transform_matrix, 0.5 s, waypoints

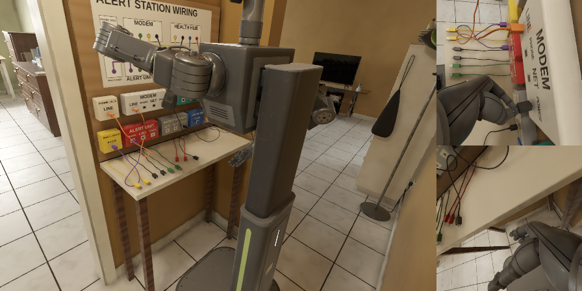R 209 -224 818, -3 95 -33, 70 -21 -68, 81, tips 13 -10 103, 18 89 104, 3 89 105, -11 90 102, -24 88 86. L 523 -49 1059, 66 -57 -50, 11 -58 81, 0, tips 14 -34 103, 15 -42 104, 5 -38 53, -8 -37 47, -18 -35 43. Base. Camera -368 602 1386, 58 -69 -44, -74 -67 7
right matrix: 0.711 0.703 -0.031 0.209 0.250 -0.211 0.945 -0.224 0.657 -0.680 -0.325 0.818; gripper: 0.081; thumb: 0.013 -0.010 0.103; index: 0.018 0.089 0.104; middle: 0.003 0.089 0.105; ring: -0.011 0.090 0.102; little: -0.024 0.088 0.086
left matrix: 0.746 0.112 0.656 0.523 0.587 -0.576 -0.569 -0.049 0.315 0.810 -0.496 1.059; gripper: 0.000; thumb: 0.014 -0.034 0.103; index: 0.015 -0.042 0.104; middle: 0.005 -0.038 0.053; ring: -0.008 -0.037 0.047; little: -0.018 -0.035 0.043
base: 0.000 0.000 0.000

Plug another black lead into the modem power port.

right matrix: 0.710 0.703 -0.031 0.208 0.251 -0.212 0.945 -0.224 0.658 -0.679 -0.327 0.818
left matrix: 0.746 0.110 0.657 0.530 0.586 -0.577 -0.569 -0.050 0.316 0.810 -0.495 1.059; thumb: 0.014 -0.044 0.099; index: 0.016 -0.031 0.099
